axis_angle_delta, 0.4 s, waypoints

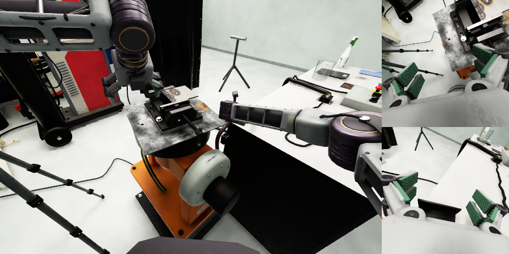R 877 -212 7, 79 -45 -42, -49 -87 0, 112. L 544 205 246, 48 31 -82, 49 -87 -5, 112. Camera 113 6 465, 79 5 -62, 7 -100 0

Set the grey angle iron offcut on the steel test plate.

right position: 0.1 0.3 -3.4; rotation: 0.88 0.14 0.45 0.1
left position: 0.0 0.1 0.1; rotation: 0.76 -0.27 0.60 0.5
